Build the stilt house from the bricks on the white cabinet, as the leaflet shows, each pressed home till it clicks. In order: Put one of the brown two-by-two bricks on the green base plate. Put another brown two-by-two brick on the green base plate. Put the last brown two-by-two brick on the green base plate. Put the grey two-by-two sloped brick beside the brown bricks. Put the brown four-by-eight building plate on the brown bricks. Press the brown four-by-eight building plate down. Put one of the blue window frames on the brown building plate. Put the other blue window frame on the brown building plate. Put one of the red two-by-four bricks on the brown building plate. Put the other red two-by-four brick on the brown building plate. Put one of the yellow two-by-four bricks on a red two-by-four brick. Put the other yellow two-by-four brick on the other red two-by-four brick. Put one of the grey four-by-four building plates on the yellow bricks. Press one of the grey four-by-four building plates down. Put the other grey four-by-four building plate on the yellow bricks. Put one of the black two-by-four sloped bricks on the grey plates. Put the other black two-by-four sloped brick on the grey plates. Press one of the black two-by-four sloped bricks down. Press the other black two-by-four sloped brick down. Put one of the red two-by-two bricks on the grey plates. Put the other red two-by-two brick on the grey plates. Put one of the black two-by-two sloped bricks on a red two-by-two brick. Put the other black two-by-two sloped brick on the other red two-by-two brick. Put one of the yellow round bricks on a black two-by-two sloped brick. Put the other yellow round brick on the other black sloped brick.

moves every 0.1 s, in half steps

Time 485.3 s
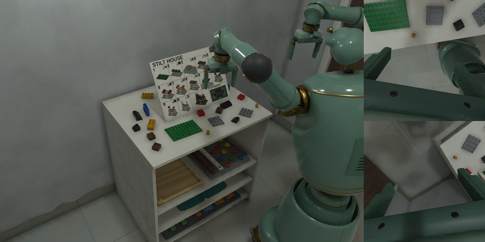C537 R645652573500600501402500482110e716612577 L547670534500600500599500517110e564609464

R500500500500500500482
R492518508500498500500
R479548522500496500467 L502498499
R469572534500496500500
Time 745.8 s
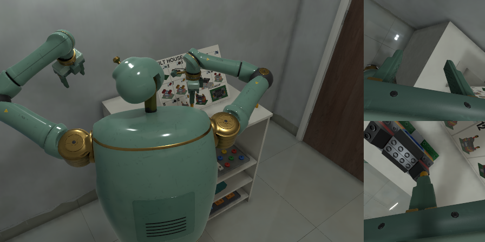C537 R518695540501600500493500600000e585648515 L397654518491590542560471574073e353639454

hold
hold
R525488511501512502500
R552480523500524504500
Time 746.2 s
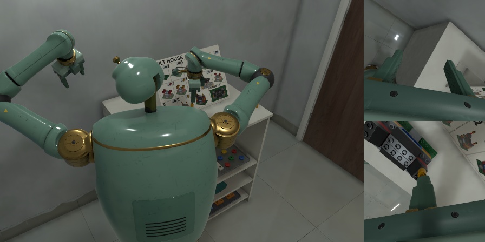C537 R521693542500600500499500600000e586648514 L397654518491590542560471574073e353639454

R574492533501534506500
R581512539501538506533
R584524541501538506500
R584524541501538508500
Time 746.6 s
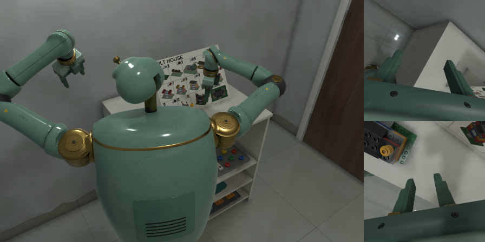C537 R536695549496600501522500598033e596651506 L397654518491590542561471574073e353639454

R584524541503538507500
R583524540504538505500
R581524540504538505500
R582526542504540505500
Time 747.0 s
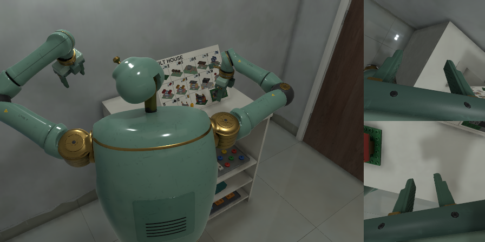C537 R555701558491599505551500586033e603656499 L397654518491590542561471574073e353639454

R585526543504540505500
R585526543504538505500
R585524543506538504500
R585522543506538504500
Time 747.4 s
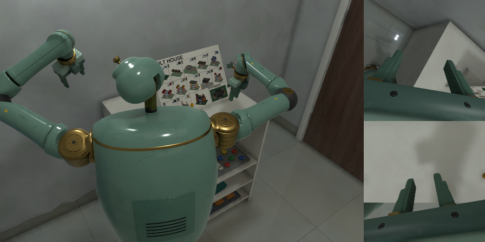C537 R573706567490599511573500568033e606659495 L397654518491590542561471574073e353639454

R585522543506538504500
R584524541508538503500
R585524543508538503500
R585524543508538503500
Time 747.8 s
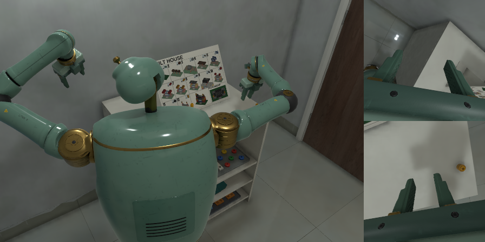C537 R589711575490598517587500549033e607661494 L397654518491590542561471574073e353639454

R583526544507538501500
R578530542509538500500
R562536531507532501500e489506516
R543536523506524499500
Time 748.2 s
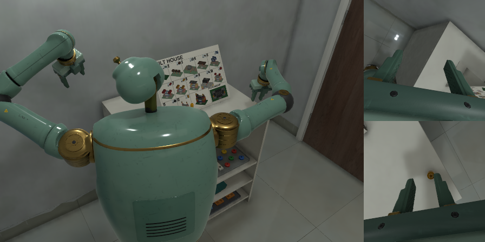C537 R606719583494597523598501522033e604663498 L397654518491590542561471574073e353639454

R521522513504514498500
R504508505
hold
hold
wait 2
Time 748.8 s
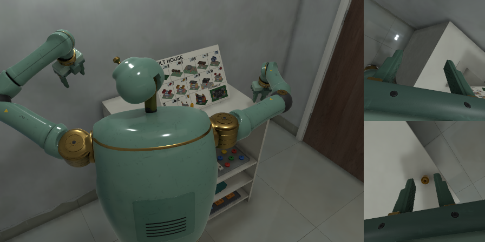C537 R608721585496597525598500518033e604664499 L397654518491590542561471574073e353639454

R497498499
hold
hold
hold
R500520500
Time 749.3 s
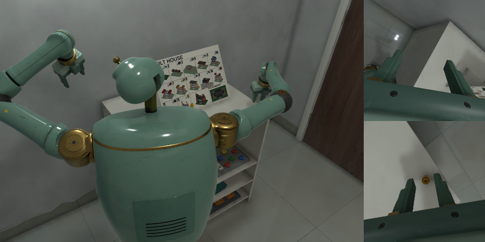C537 R608721585496597525598500518033e604664499 L397654518491590542561471574073e354639454

R500540500
R500538500
R500520500
R499506498
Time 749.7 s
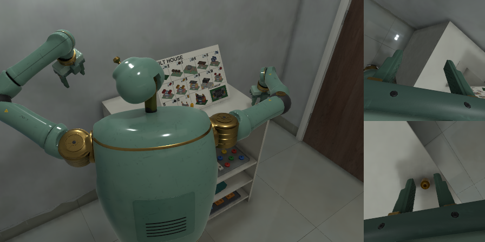C537 R608728585496597524598500518033e603666500 L397654518491590542561471574073e354639454

hold
hold
R502498499501500502467
hold
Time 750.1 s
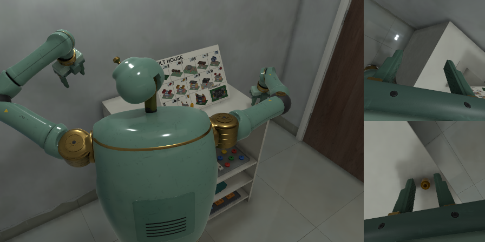C537 R608728585495597525598500518028e603666499 L397654518491590542561471574073e353639454

hold
R499500498
hold
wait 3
R486468489499494498500
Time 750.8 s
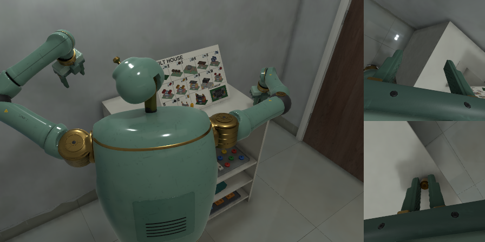C537 R607728585495597525598500519014e603667499 L397654518491590542561471574073e353639454

R471440474499488498500
R448432453497484499500
R430448437495480498500
R420460428495478498500
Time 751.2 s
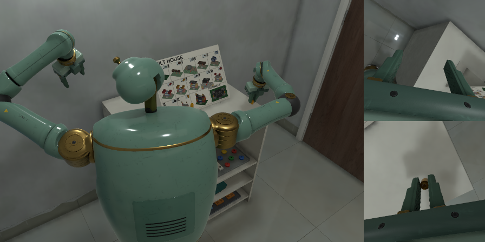C537 R596716575495597523595498531014e609663491 L397654518491590542560471574073e353639454

R417466427495478498500
R417470427495478498500
R416474426493478499500
R416474426495476498500
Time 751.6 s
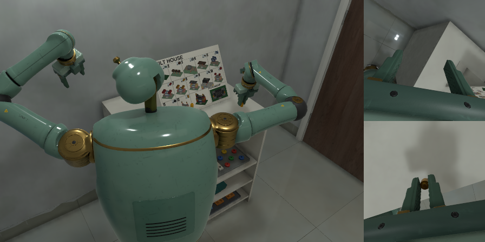C537 R579710560493598519589497545014e613662484 L397654518491590542560471574073e354639454

R415472428495476498500
R413472432495478498500
R410474435495478498500
R405474439495478498500
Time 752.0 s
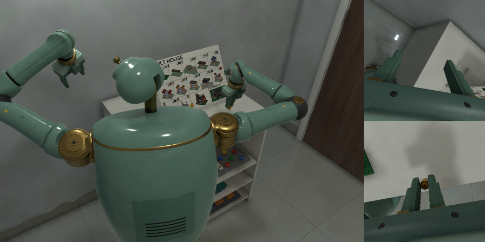C537 R563705548493598516582497557014e613661483 L397654518491590542561471574073e354639454

R403472445497478497500e481484537
R402472452497478497500e472480550
R398472458497476497500e463478560
R395474461497476497500e450476570
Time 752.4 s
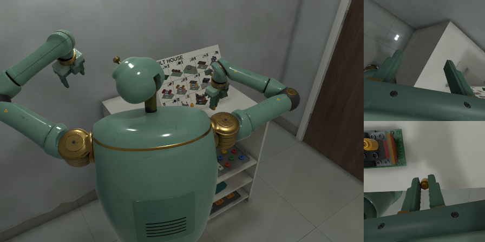C537 R543699538493599513572496570014e607657493 L397654518491590542561471574073e353639454

R393474467497478497500
R394474468497478497500
R393472471497478497500
R395472470498478496500
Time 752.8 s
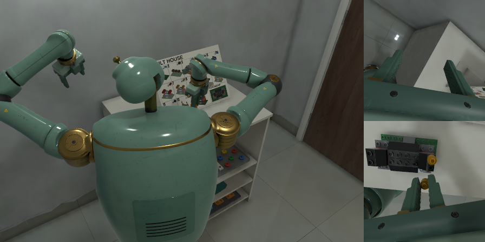C537 R521694531495599510560495580014e594652509 L397654518491590542561471574073e353639454

R395474470498478496500
R397476471498478496500
R403482473499480498500
R423498480499484498500
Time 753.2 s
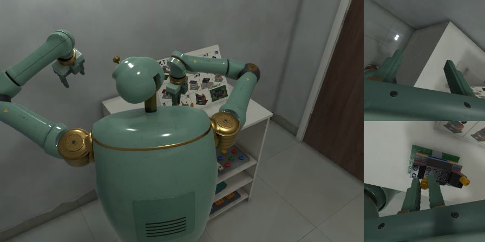C537 R498689525497600508545494589014e573646521 L397654518491590542561471574073e354639454

R448514486500488500500
R475514494
R492506497
R499500498500498500500
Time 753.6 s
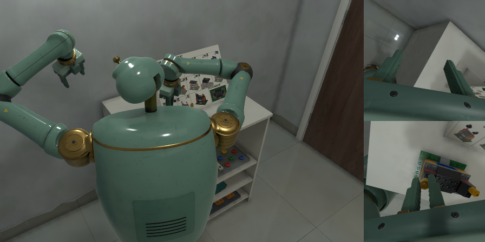C537 R493692524496600508542494591014e567647524 L397654518491590542561471574073e354639454

hold
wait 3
R502498499
R504498498
hold
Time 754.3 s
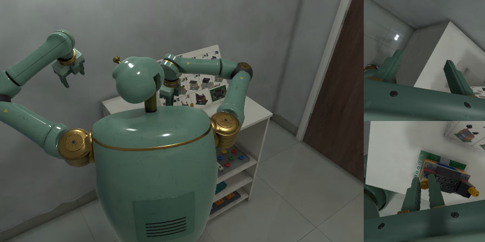C537 R493692524496600508541494591014e567647524 L397654518491590542561471574073e353639454

hold
hold
R496512502
R495524504500502500500
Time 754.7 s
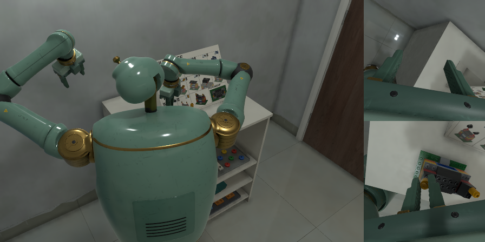C537 R493693524497600508541494591014e567647524 L397654518491590542561471574073e353639454

R501530502
R505526498
R505518498
R502510499
